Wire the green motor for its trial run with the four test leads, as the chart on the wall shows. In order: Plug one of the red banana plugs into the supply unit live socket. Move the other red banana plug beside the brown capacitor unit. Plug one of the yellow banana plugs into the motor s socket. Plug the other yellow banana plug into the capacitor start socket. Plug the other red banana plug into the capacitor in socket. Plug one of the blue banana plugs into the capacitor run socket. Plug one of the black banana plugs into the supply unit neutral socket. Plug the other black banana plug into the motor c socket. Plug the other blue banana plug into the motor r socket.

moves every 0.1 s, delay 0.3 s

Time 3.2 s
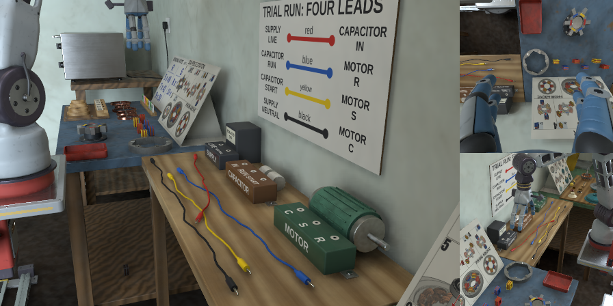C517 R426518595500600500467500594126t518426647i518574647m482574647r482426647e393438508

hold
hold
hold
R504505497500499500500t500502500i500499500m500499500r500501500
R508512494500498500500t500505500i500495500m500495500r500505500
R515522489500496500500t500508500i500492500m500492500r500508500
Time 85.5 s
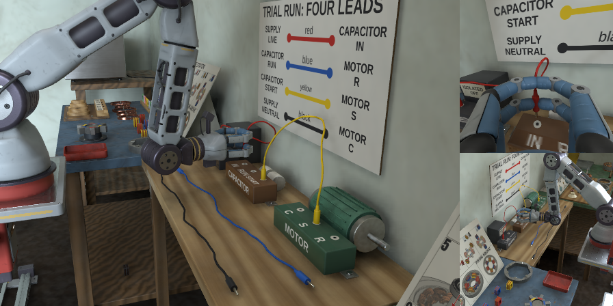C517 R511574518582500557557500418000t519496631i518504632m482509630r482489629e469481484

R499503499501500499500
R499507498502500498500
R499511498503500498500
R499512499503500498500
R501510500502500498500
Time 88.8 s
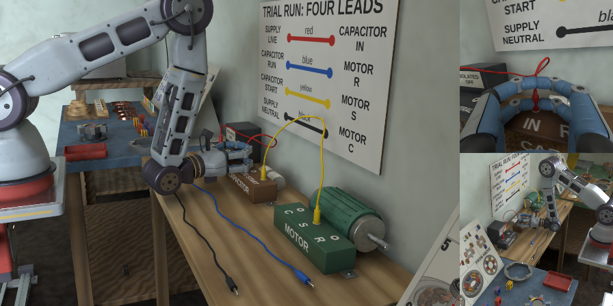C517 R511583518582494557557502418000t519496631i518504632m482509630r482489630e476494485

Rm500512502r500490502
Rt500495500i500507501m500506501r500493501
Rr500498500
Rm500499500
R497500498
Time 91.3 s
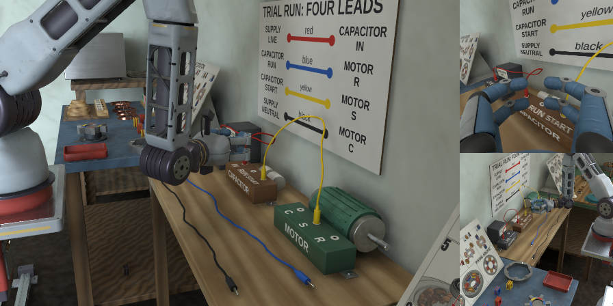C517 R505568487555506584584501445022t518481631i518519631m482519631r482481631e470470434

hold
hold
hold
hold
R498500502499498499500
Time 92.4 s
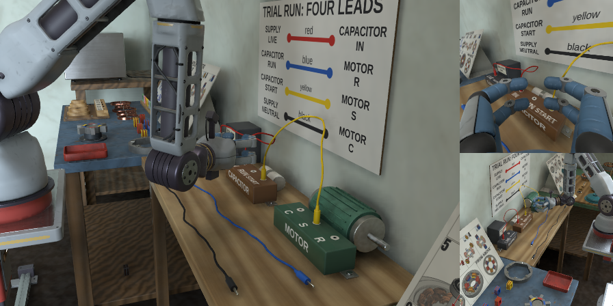C517 R505568485547508588588493453022t518481631i518519631m482519631r482481631e471468431

R483501518487476483500
R484503518487475482500
R484503518487475481500
R483503517487474480500
R483502515488473479500
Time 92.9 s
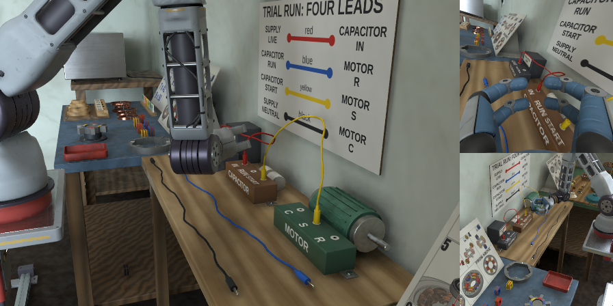C517 R495569495514520597592462495022t518481631i518519631m482519631r482481631e467464436

R484503515488472478500
R484503515489472478500
R484503514489471478500
R485503513490471477500
R486503513491470477500
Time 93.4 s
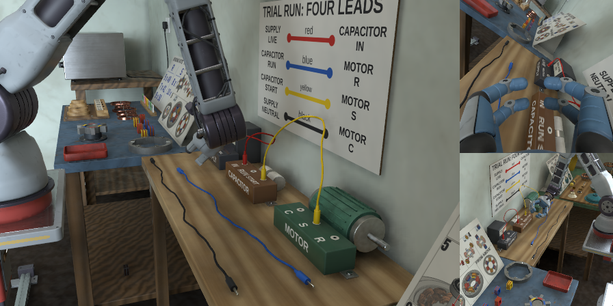C517 R485572503480543588562436545022t518481631i518519631m482519631r482481631e460457446

R486503514491469477500
R487503514492468478500
R487503513493468478500
R488503513494468478500
R488502514495468479500
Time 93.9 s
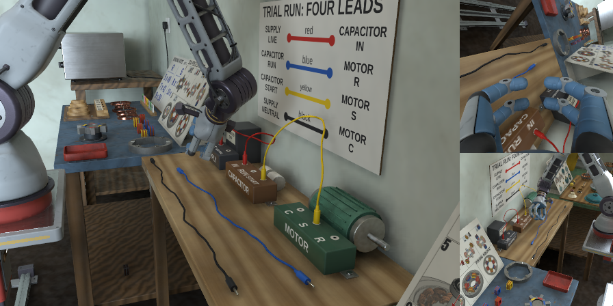C517 R477574509462569562499433574022t518481631i518519631m482519631r482481631e450452458

R490502514495467480500
R490502513495467480500
R492503513496466480500
R492505513497466481500
R493508514497465483500
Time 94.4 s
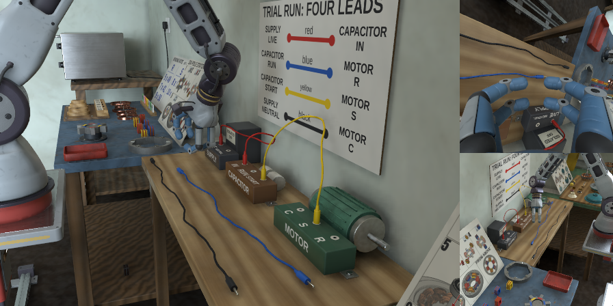C517 R471576515465588531434453559022t518481631i518519631m482519631r482481631e439447468

R493511514496465484500
R494513514496465485500
R494514513497465486500
R495514513497468488500
R496512512498473490500
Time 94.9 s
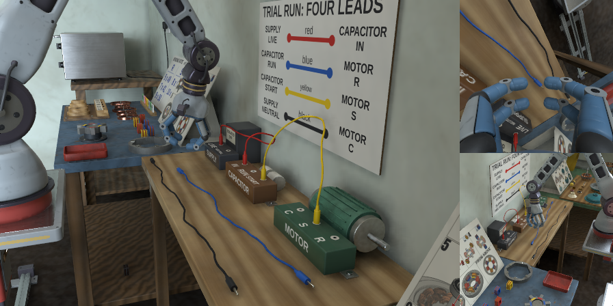C517 R468581521483598508402482506022t518481631i518519631m482519631r482481631e432447477

R497508509499480493500
R498504505499487496500
R499502502499494498500
hold
hold
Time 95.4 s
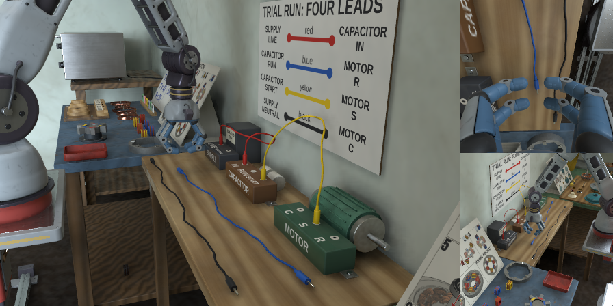C517 R467586527499600500409499459022t518481631i518519631m482519631r482481631e429449484

hold
R500500500
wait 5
R499500501
hold
hold
hold
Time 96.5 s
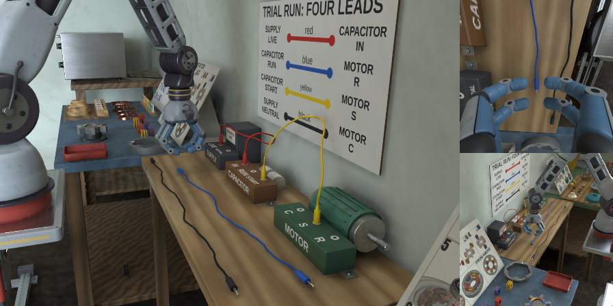C517 R466587527500600499410500457022t518481631i518519631m482519631r482481631e429449484

R500507499
R500515499500499500500
R501526500500498500500
R501531500501498500500
R501530500501498500500
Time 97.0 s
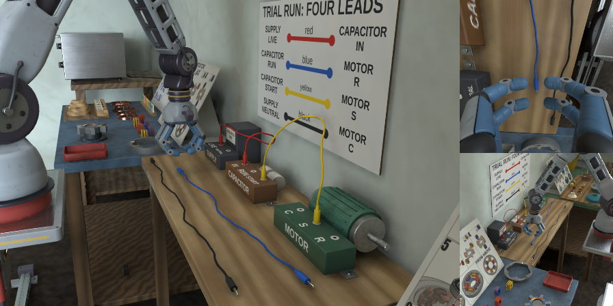C517 R466590527500600499410500456022t518481631i518519631m482519631r482481631e430450486

R500522500t500502500i500498500m500498500r500502500
R499515501t500505500i500495500m500495500r500505500
R499509501m500495500
R499504500t500504500i500495500m500495500r500505500
Rt500503500i500495500m500495500r500505500
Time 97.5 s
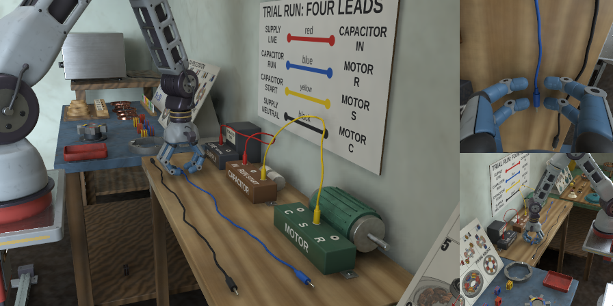C517 R466603528500600500411500454019t518482631i518517631m482517631r482482631e436457493

Rt500503500i500495500m500495500r500505500
Rt500503500i500495500m500495500r500505500
Rt500504500i500495500m500500499r500499500
Rt500504500i500495500r500499500
Rt500504500i500495500m500501500
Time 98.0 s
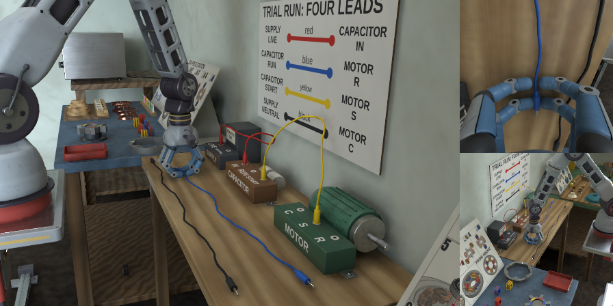C517 R466603528500600500411500454006t518488631i518510631m482512631r482488631e436458493

Rt500504500i500495500
Rt500504500i500495500
Rt500505500i500494500
R500502500t500504497i500493496m500493497r500507497
Rt500512491i500481486m500481488r500519488
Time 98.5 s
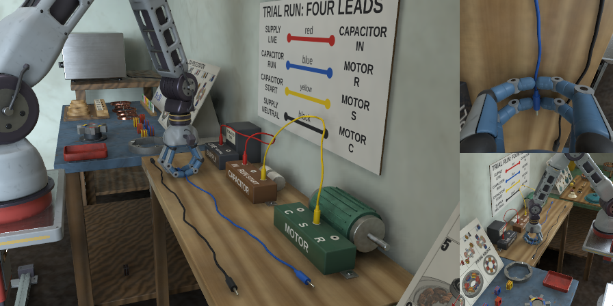C517 R466603528500600500411500454000t518491631i518507632m482513631r482487631e436458493

Rt500519483i500471474m500472478r500528478
Rt500521482i500470472m500471476r500529476
Rt501520484i500471474m500472478r500528478
Ri500474477
Rt501518487
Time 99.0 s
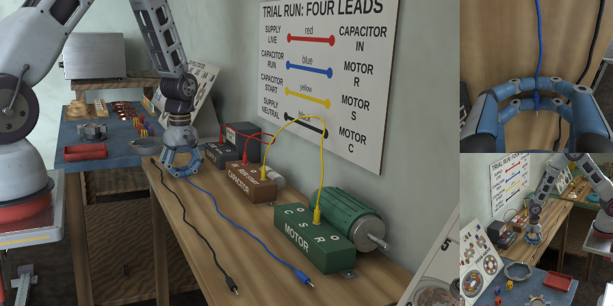C517 R466604528500600500411500454000t518494629i518502629m482510629r482490629e437458493

hold
hold
R501498500t500518486
R501494500i500473476
R504487498498497499500
R508480496495494497500
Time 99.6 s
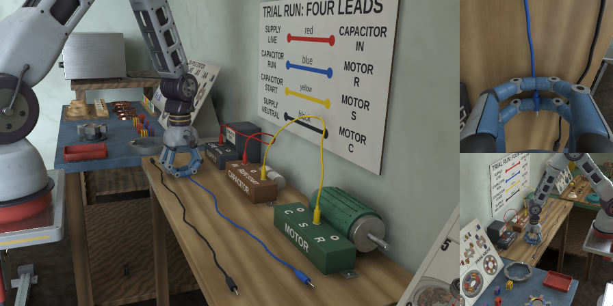C517 R466604528500600500411500454000t519495629i518503629m482510629r482490629e437458493

R515475493490490494500
R522471489484486490500
R526471487480483486500
R526472487477481482500
R524478488475481480500r500528478
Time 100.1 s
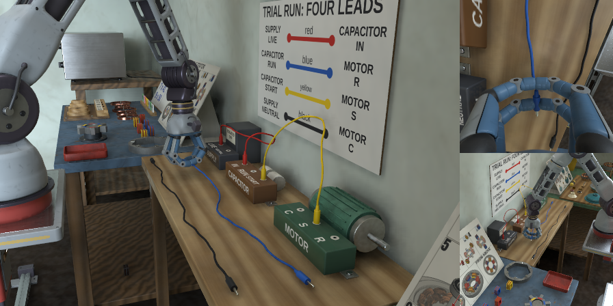C517 R473593524509599487419500442000t519495629i518502629m482510629r482490629e432454490

R521484490474480478500
R519488491474480477500
R518488491475479476500
R517489490476478476500i500472475
R517490490478477476500i500472474
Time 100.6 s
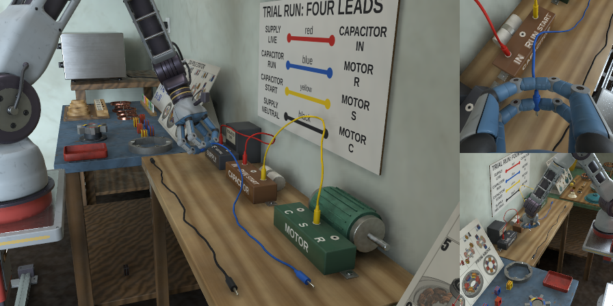C517 R486581517550576459442494419000t519495629i518503630m482510629r482490629e426455497

R517491490481477477500
R516492490484476479500
R516493489488476481500
R516493488493476483500
R517494487498477486500
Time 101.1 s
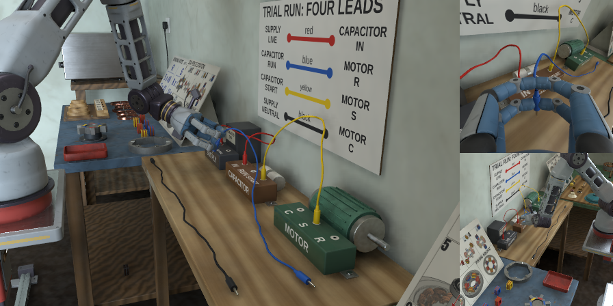C517 R496574512589533467473479406000t519494630i518504630m482510629r482490629e427464507

R518495487502479489500
R520498487507481491500m500472478
R522503488511483493500
R523508489512485495500
R522511491512488496500t499519484
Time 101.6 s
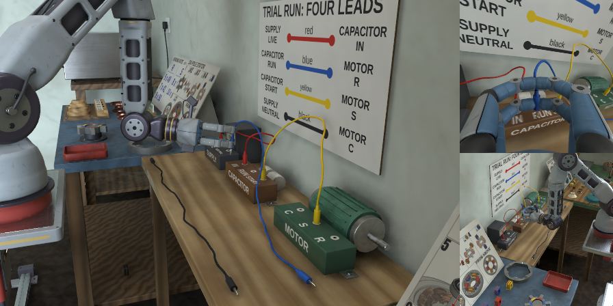C517 R506570507599509504505481402000t519494630i518504630m482510629r482490629e442470504

R518510493511491497500
R513508495508494498500r500528478
R507504496504496499500i500471473
Rt501519484
hold
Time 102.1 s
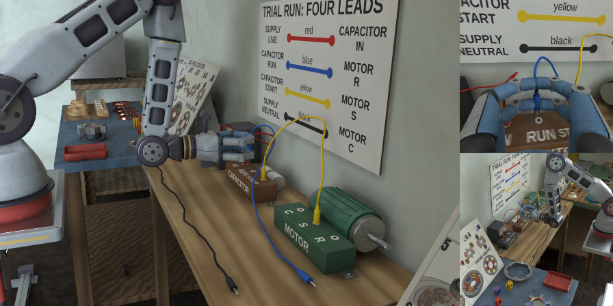C517 R516574503597500523523499403000t518494630i518504631m482510629r482490629e462480494

hold
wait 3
R499503501
R499507501
R499510500
R500511499
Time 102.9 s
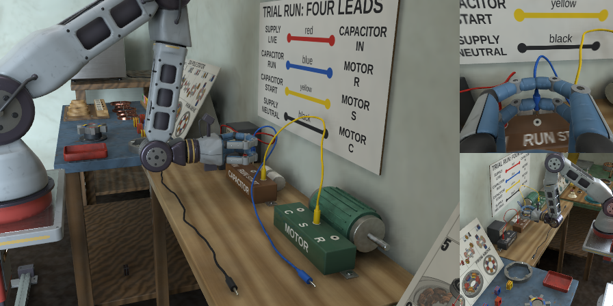C517 R516575503597500525525500403000t518494630i518504631m482510629r482490629e464481493

R501509500
R502508501
R502506501
R501505500
Rm500471477r500528477
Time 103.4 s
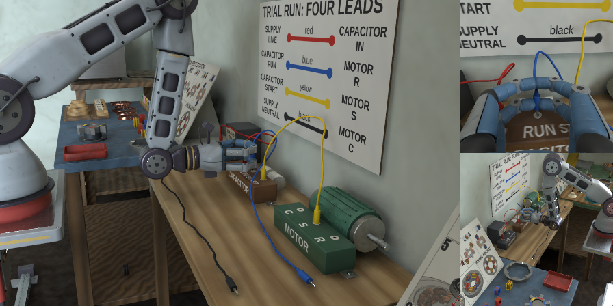C517 R516580503597500525525500403000t518494630i518504631m482510629r482490629e466487495

hold
hold
R499503500
R499505500
R500509500
R500510500
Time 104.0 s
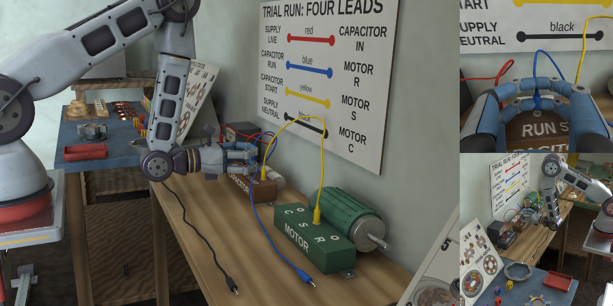C517 R517581503597500525525500403000t518494630i518504631m482510629r482491629e467488495

R500510501
R500509501
hold
hold
R500504501
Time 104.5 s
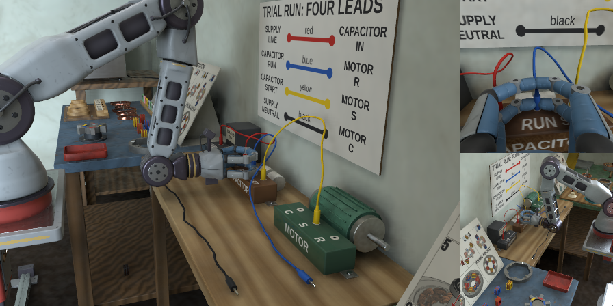C517 R517584503597499525525500403000t518494630i518504631m482510629r482491629e468491496

R500503501
R500501501
R500499501
R500498501
hold
hold
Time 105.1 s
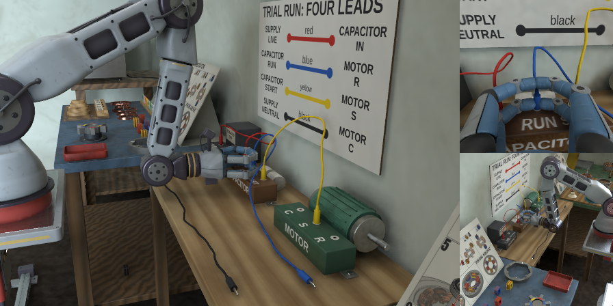C517 R517584503597500525525500403000t518494630i518504631m482510630r482491629e468491496

R500499501t500517486i500474476m500473480r500525480
R499499501t500506493i500488488m500486490r500513490
Rt500492499i500508498m500502499r500497499
Rt501488501i500514500m500509501r500490501
Rt501487501i500516500m500510501r500489501
Ri500512502m500510502
Rt500498500i500504500m500504501r500496501
Rm500500501r500500501
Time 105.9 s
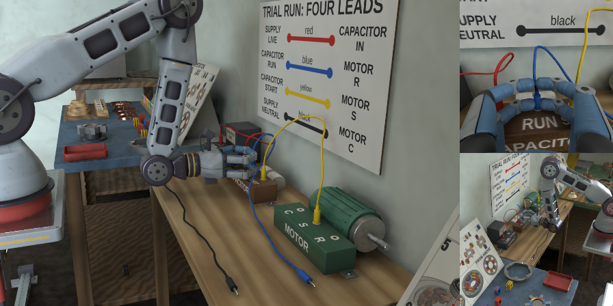C517 R516584504597500525525500403011t518485630i518512630m482514630r482486629e468491496

R496499499i500499500m500498500r500501500
R492498498499501500500
R485493496496504500500
R481488495493508500500
R478481496490515500500
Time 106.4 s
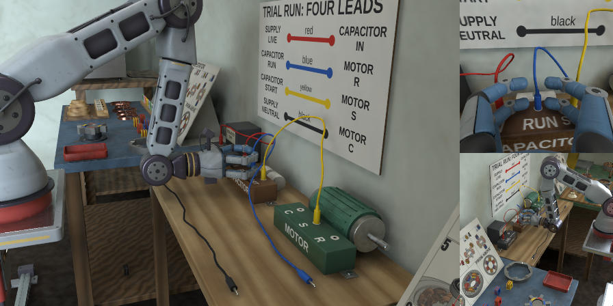C517 R515583503597500525525500403023t519481630i518519630m482519631r482481631e467490497

R477477497488521501500
R475475500492526503500
R475477504497530506500
R471482514505529510500
R467489524511526512500
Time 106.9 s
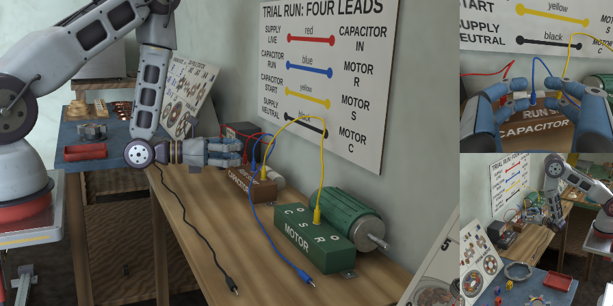C517 R505575500600503501502484401022t519481630i518519631m482519631r482481630e446477508

R463497533516523515500
R462502539520521518500
R461503540524519520500
R461504540526519522500
R461504540528518524500
